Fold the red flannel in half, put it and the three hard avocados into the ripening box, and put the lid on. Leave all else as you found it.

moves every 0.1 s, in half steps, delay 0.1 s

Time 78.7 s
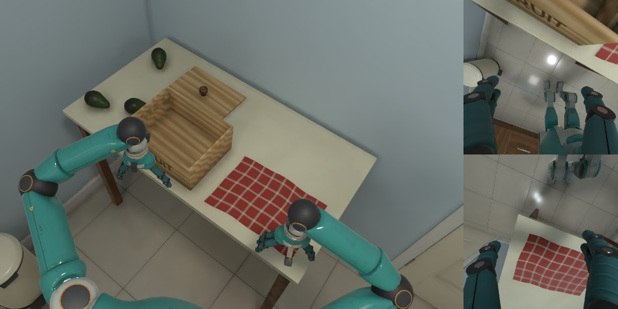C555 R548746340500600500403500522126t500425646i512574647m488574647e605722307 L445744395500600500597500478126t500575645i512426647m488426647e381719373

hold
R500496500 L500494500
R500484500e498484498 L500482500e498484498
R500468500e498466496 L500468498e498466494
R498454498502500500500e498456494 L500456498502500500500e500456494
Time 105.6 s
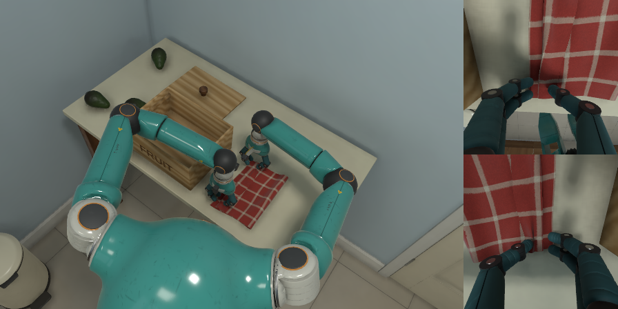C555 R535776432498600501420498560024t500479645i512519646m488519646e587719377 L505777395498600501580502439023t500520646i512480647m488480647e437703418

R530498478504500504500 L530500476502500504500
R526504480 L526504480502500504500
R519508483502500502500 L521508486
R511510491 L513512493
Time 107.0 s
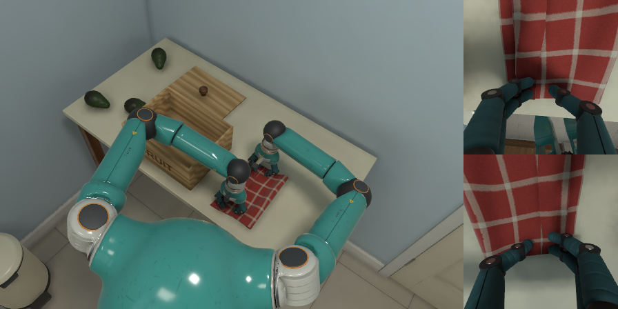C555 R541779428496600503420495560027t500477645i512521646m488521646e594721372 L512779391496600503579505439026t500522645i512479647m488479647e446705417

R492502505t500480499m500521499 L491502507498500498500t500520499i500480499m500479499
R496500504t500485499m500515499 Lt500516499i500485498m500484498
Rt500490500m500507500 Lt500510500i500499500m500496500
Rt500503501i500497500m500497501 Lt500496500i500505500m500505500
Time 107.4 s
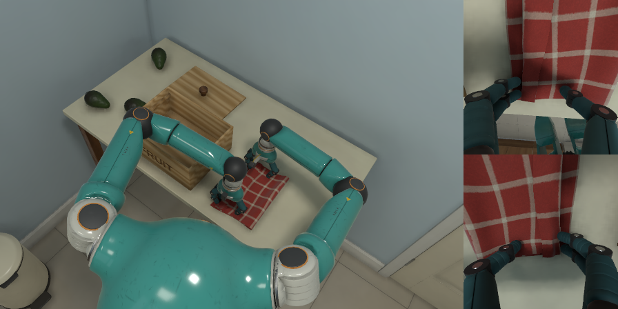C555 R539780429497600502420496560067t500455644i512535646m488544646e592721373 L510780392497600502579504439070t500544644i512457645m488457645e444705417

Rt500515500i500491499m500488500 Lt500483499i500513500m500514500
Rt500524497i500485498m500481499 Lt500494501i500504501m500505501
Rt500502500i500503500m500498500 Lt500497501i500503501m500502501
R500494500t500502501i500500501m500495501 L500494500t500492500i500508500m500507500
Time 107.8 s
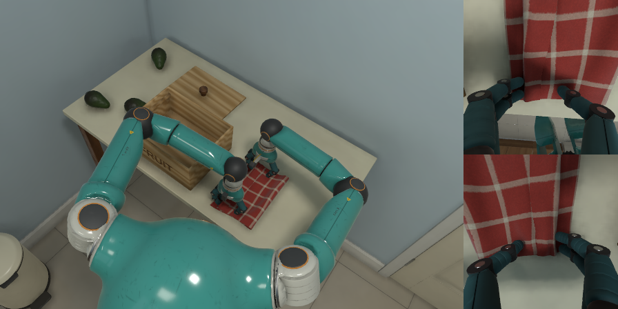C555 R539779429497600503420496560039t500472644i512526645m488530646e592721373 L510780392497600502579504439053t500535645i512465646m488465646e444705417

R500478500t500506502i500494501m500491501 L500478500t500483496i500516497m500515497e496478500
R504472496498500500500i500489501 L502472498t500478494i500519496m500519496
R513480489t500511500i500490500m500488500 L509480493t500501501i500500501m500500501
R519496483t500508498i500494499m500494499 L513498489t500502503i500501502m500501502
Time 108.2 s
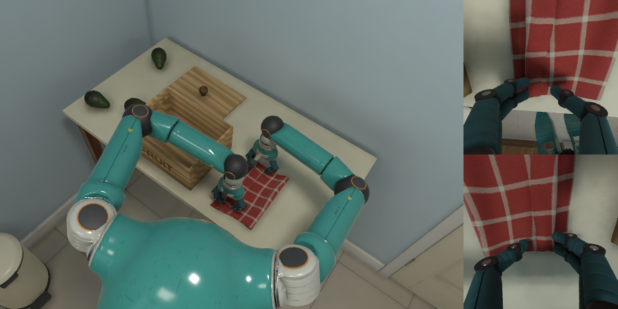C555 R540775428497600502420496560030t500476646i512522647m488524647e594718372 L511775391497600502579504439020t500518641i512481644m488480644e445702417

R521502484t500502500i500497500m500498500 L517502489t500503504i500500502m500500502
R517508487t500504499i500496499m500497499 L515508489t500498502i500503501m500503501
R511514493t500510497i500492498m500492498 L509516493500498498500t500497500i500504500m500504500
R504518496t500501500i500499500m500499500 L502520496t500497500i500502500m500502500
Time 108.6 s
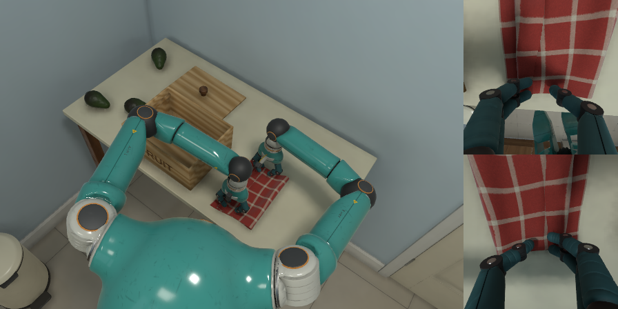C555 R544777425497600502420496560016t500484644i512516646m488518646e597719369 L514777389497600502580504440025t500521646i512480647m488479647e448703416

R500518500t500497501i500502501m500500501 L500518500t500489496i500508497m500508497
R500514502 L500512500t500498500i500501500m500501500
R500510500 L500508500t500494498i500505499m500505499
R500506500 Lt500502501i500498501m500498501
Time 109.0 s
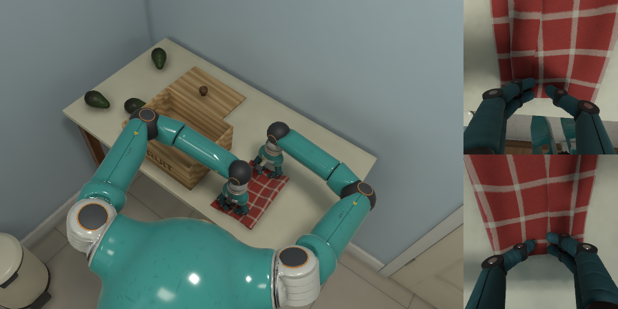C555 R544780425497600502420496560019t500482645i512517646m488517647e597721369 L514780389498600502580503440014t500515644i512484645m488483645e448705416

Ri500501500 L500504500t500497500i500502500m500502500
Rm500501500 Lt500496499i500503499m500503499
Rt500499501 Lt500498500i500502500m500502500
Ri500501500
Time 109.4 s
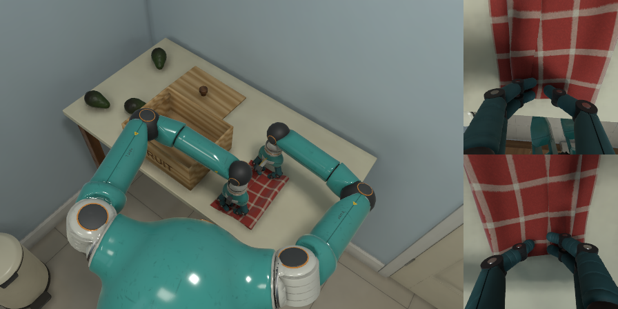C555 R544780425497600502420496560019t500481645i512517646m488517646e597721369 L514780389498600502580503440009t500512644i512486645m488485645e448705416

Lt500501501i500499501m500500501
R498504502500500498500t500490501i500509500m500510500 L498502504t500504501i500497501m500497501
R489504507t500479500i500517500m500521500 L489502509t500517503i500484503m500484503
R483504513t500467499i500524500m500532499 L483504515498500498500t500532503i500468502m500470503
R483504513498500498500t500459496i500527500m500540496 L481506517t500536501i500469501m500464501
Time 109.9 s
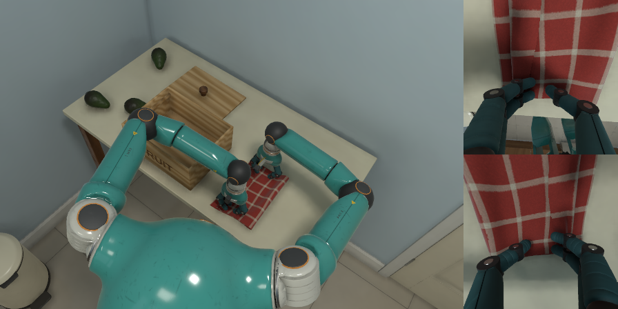C555 R542780427498600502420497560049t500467645i512531647m488534646e594721371 L512780390498600502580502440029t500522645i512476647m488476647e445705417

R485504513t500461495i500522500m500537495 L481508515t500537499i500466499m500466499
R485502513t500470494i500517499m500528494 L483508513t500534497i500471497m500471497
R487502511t500495500i500514499m500514497 L485508509t500528496i500476496m500477496
Rt500511504i500511499m500492503 L490508505498500500500t500521496i500483496m500482497
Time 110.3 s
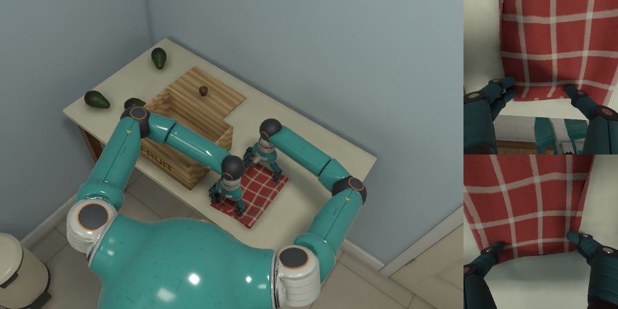C555 R539780429498600501420498560116t500429641i512553646m488570641e591721373 L509780393499600501580502440098t500557644i512442646m488442646e441705417

Rt500516505m500484505 Li500501500m500501500
Rt500515503i500497501m500487505 Lt500505499i500508502m500508502
Rt500516501i500489501m500489503 Lt500499501i500510503m500510503
Rt500522500i500482501m500487502 Lt500495502i500507502m500507502
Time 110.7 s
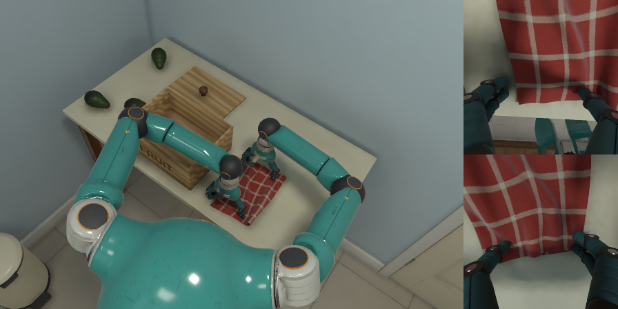C555 R539780429499600501420498560094t500445645i512555646m488557646e591721374 L508781393499600501580501440109t500568642i512442646m488443646e440705418

Rt500526499i500479500m500482501 Lt500492502i500505501m500505501
Rt500520499i500485500 Lt500490502i500505500m500505500
R502500500t500510499i500492499m500491500 L500498500t500489502i500505500m500505500
R504492500498500500500t500501500 L500490500t500489502
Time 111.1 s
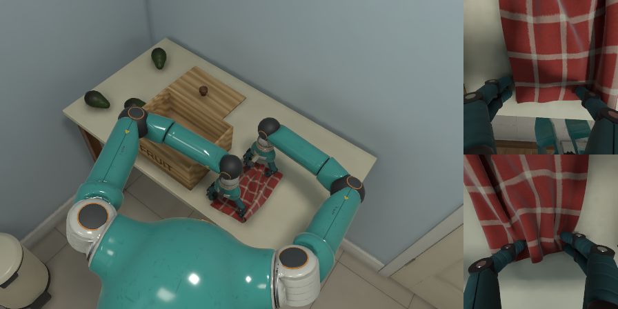C555 R539780429499600502420498560054t500469645i512536647m488543647e591721374 L508780393499600500580501440097t500562644i512447646m488447646e440705418

R504482502t500505500i500492499m500490499 L500480500500500500500t500490502i500501500m500501500
R502470500498500498500t500492501i500503500m500496499 L502468500t500496501i500504500m500504500
R506464494t500484501i500512501m500507500 L506462496500500498500t500494501i500509500m500508500
R513458491t500476501i500520501m500516500 L515458487t500501500i500498500m500498500
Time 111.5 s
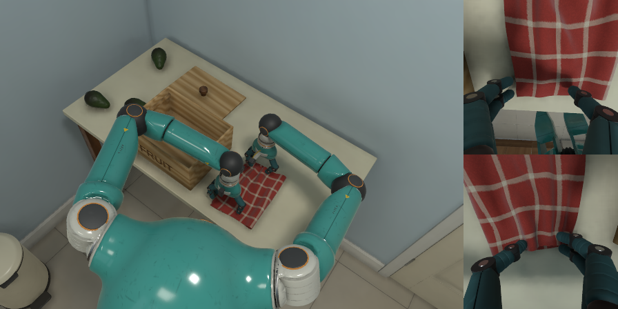C555 R540774429500600500420500560057t500463646i512537646m488538647e591718374 L509774393500600501580500440084t500553646i512452646m488451646e440701418

R515466489t500483500i500516500 L517464485498500500500
R509482493 L511480491
hold
hold
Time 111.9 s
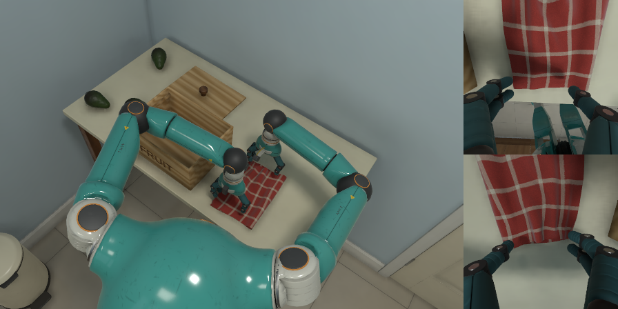C555 R542769427500600500420500560088t500447646i512552647m488552647e593716373 L511769391500600500580500440089t500554646i512448646m488447646e442699417

hold
hold
R506492496t500506500i500496500m500497500 L508492495t500496500i500504500m500504500
R513484493t500514500i500488500m500489500 L517484489t500487500i500512500m500512500
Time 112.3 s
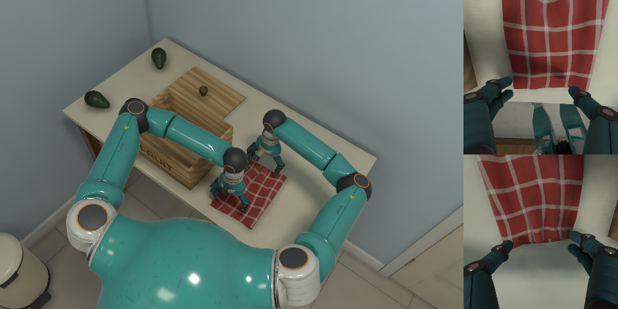C555 R542768427500600500420500560088t500447646i512552646m488552647e594715373 L512768390500600500580500440089t500554646i512448646m488448646e443699417

R521476490i500488500m500488500 L523478482i500513500m500512500
R525474486t500508500i500488500m500488500 L528476476i500512500m500512500
R529476482t500503500i500488500m500488500 L532476474t500496500i500512500m500512500
R532482478t500502500i500494500m500490500 L534482475t500497500i500505500m500510500
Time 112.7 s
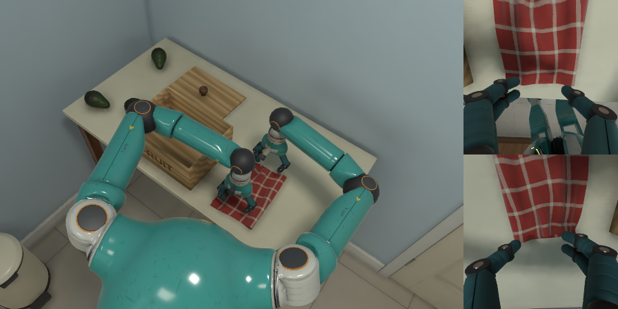C555 R547763424500600500420500560062t500459646i512538646m488538647e598712369 L518763386500600500580500440063t500541646i512462646m488462646e450696416

R532488476t500504500i500495500m500495500 L538488473t500495500i500505500m500505500
R534492477t500505500i500496500m500496500 L540494469i500504500m500504500
R534496477t500505500 L538498471t500495500m500502500
R530498476t500505500 L536498475t500495500
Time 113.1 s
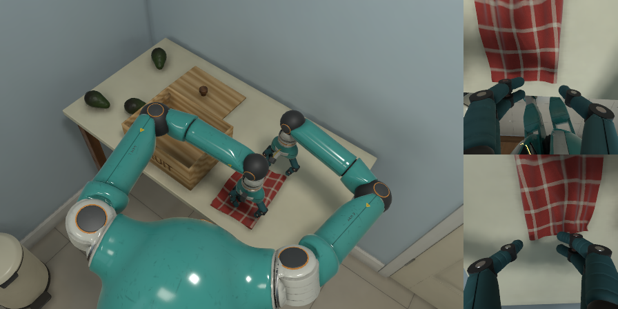C555 R555761419500600500420500560051t500464646i512532647m488532647e604711363 L526762380500600500580500440052t500537646i512468647m488468647e459695412

R526498480t500504499i500497499m500496499e522488478 L530498478t500497500m500502500
R521498486t500502500i500499500m500499500 L523500482t500493498i500506499m500506499e527494488
R511500493t500501500 L513500489t500497499i500502500m500502500
Rm500501500 Lt500499500i500499500m500499500
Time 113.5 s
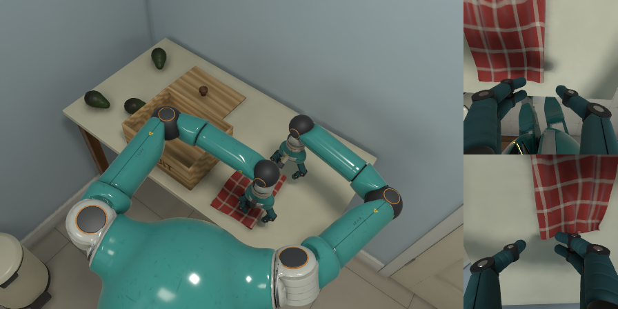C555 R559761416500600500420500560046t500467645i512531646m488530647e608709359 L532761376500600500580500440042t500531645i512471646m488472646e465694410

R500502500m500501500 Li500498501
hold
Li500499500
hold
R500502500t500495500i500506500m500506500 L500502500t500495500i500505500m500505500
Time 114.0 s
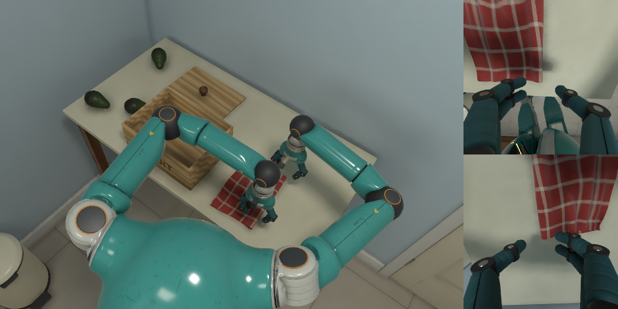C555 R559761416500600500420500560046t500468646i512531646m488531647e608709359 L531761376500600500580500440046t500532645i512469647m488469646e465695410

R500506502 L498508500
R498514502m500505500 L498514500t500495500i500505500
R498522502m500502500 L498520500502500500500t500495500i500505500m500505500
R498526502 L498524500502500502500t500498500i500502500m500501500
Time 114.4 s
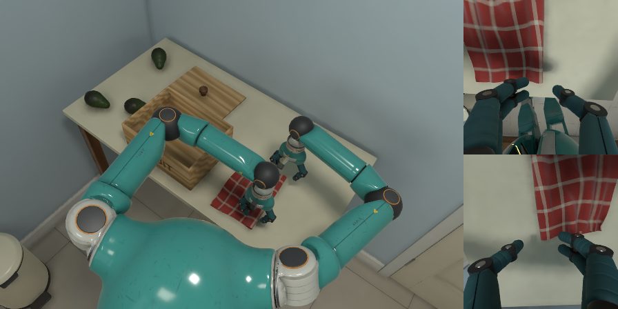C555 R559764416500600500420500560056t500463645i512536646m488536647e608711359 L531765376500600500580501440033t500526645i512475647m488475646e465696410

R500530500 L500528502t500491498i500507498m500506499
R500534500 L500534502502500502500t500497500i500502500m500501500
R498536502502500502500 L500536500t500492498i500507499m500506499
R498536502 L500536500t500503501i500499501m500500501
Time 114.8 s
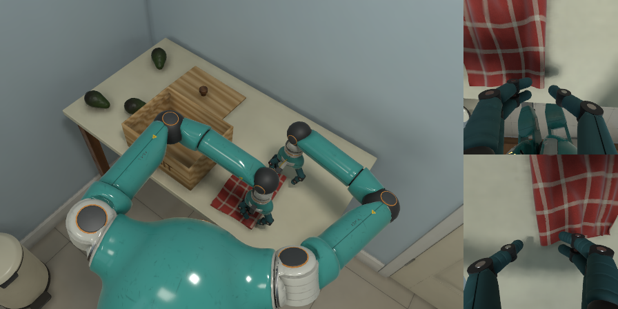C555 R559771416499600500420499560057t500463645i512536646m488536647e607714359 L531771376498600501580502440025t500521645i512479646m488478646e467700409

R498534502 L498534502502500502500t500503501
R500530502 L498530502
R500528502 L498528500
R500522502 L498522500
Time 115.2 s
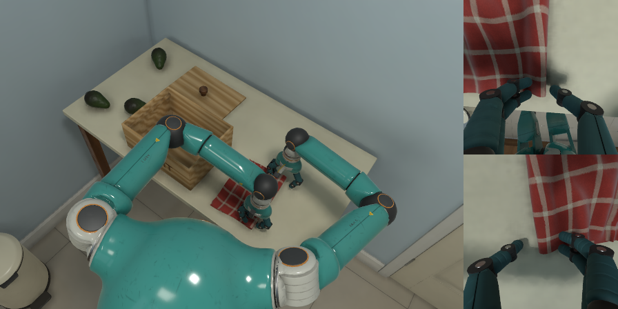C555 R558778417499600501420499560057t500463645i512536646m488536647e607718359 L531778376497600502580503440028t500523646i512478647m488478647e467704409

R500514500 L498516500502500500500
R500508500 L498508500
L498504500m500499500
hold
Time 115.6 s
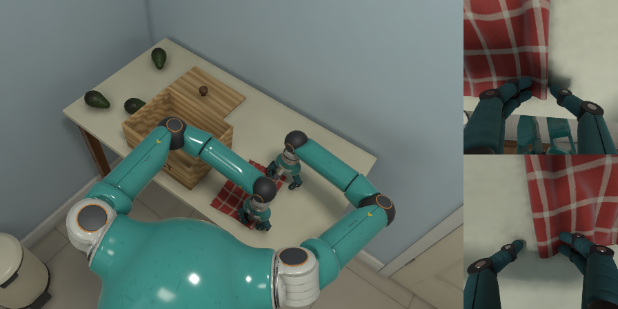C555 R559780417499600501420498560056t500463645i512536646m488536646e607719359 L530780376497600503580504440028t500523646i512478647m488478646e468704408

hold
Rt500503500i500497500m500497500 Lt500497500i500503500m500502501
Rt500505500i500495500m500495500 Lt500495500i500505500m500504501
R500500500500500500500t500505500 Li500505500m500504500
Rt500505500i500495500m500495500 Lt500495500i500505500m500505500
Rt500505500i500495500m500495500 Lt500495500i500505500m500505500
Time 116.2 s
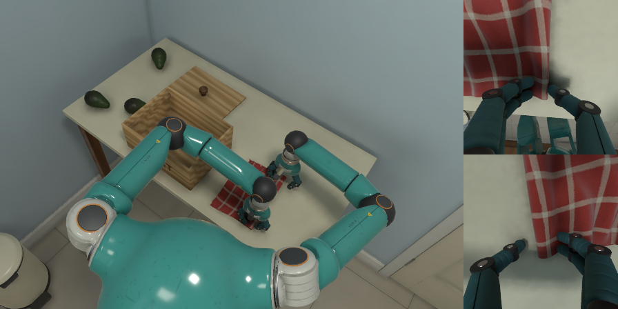C555 R558780417499600501420498560048t500468646i512532647m488533646e607719359 L530780376497600503580504440020t500519646i512482647m488480646e467704409

Rt500505500i500495500m500495500 Lt500495500i500505500
Rt500505500i500495500m500495500 Lt500495500i500506500m500501500
Rt500505500i500495500m500495500 L502504498498500500500t500495500i500506500
Rt500505500i500495500m500495500 Lt500495500i500506500
